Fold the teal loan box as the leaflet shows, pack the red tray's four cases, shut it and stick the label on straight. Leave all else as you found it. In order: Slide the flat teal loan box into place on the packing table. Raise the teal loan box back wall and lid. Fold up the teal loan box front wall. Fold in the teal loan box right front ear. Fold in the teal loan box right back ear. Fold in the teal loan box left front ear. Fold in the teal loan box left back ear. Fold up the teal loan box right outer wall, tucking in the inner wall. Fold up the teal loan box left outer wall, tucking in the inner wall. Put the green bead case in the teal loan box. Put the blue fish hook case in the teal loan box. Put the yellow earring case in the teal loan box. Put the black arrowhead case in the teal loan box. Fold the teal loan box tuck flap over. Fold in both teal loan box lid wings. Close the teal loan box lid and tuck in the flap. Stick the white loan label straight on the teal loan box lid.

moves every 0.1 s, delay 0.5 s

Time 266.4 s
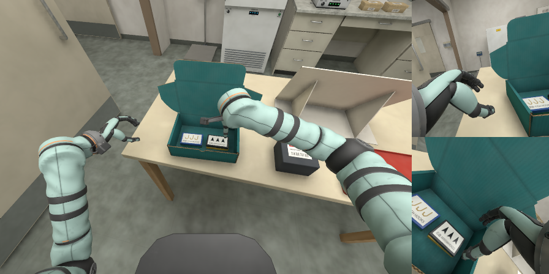C554 R519606339500600501514499599069t512498605i517581606m503580605e585581292 L443603331558574533519527406044t512489604i518432605m503432605e422623237 E500545

R491448500516499503500t500501500 L532504497500503500500e501500502
R491451506517498503500t500507500i500496500m500496500 L531504496500504500500e498500501
R492454515517498503500t500501500i500499500m500499500 L531504494500504499500e498500502
R493456524518498504500t500506500i500496500m500498500 L531503493500503499500e504501501
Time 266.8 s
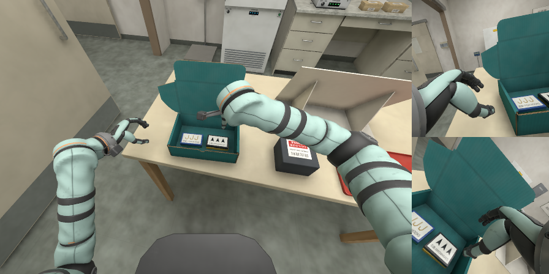C554 R516588338497598520512480597063t513502605i517578606m504579605e584575295 L454605330559574531516527405044t512489604i518432605m503432605e424623236 E500545

R495460530518498504500t500498500i500498500 L532503492500503500500e503500501
R497470525514498502500t500504500i500497500m500498500 L525502493500503500500e498499502
R499486511507499501500t500497500i500499500m500499500 L511501495e497500502
L502499498
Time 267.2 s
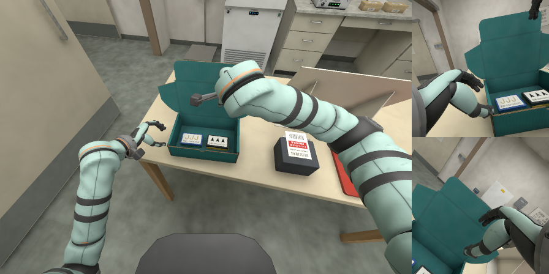C554 R512566343492589544511457590056t513506605i517576605m503576605e581567299 L468607328561574528511527404044t512489604i518432605m503432605e424624236 E500545

Ri500501500
hold
hold
hold
